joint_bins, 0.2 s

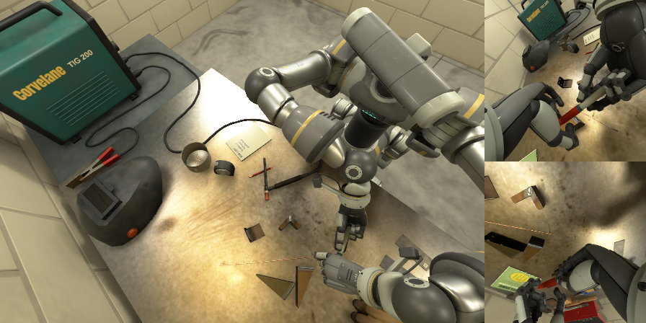R joints 146 12 -93 103 -105 58 84, 685 161 164, 87 46 -20, -33 21 -92, 0, tips 14 34 104, 19 41 104, 5 52 105, -9 36 47, -18 35 43. L joints 151 45 -103 80 127 -74 -35, 726 177 157, -8 7 -99, -35 93 9, 21, tips 13 -16 91, 14 -63 91, 5 -37 63, -8 -34 56, -18 -33 50. Torso joints 112. Camera 838 55 745, -24 -35 -90, -70 70 -9

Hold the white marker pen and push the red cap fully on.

128 128 128 128 128 128 128 0 128 128 128 128 128 128 128 128 128 128 128 128 128 128 128 127 128 128 128 128 128 128 63 128 127 128 129 130 128 128 128 128 128 128 128 128 128 128 128
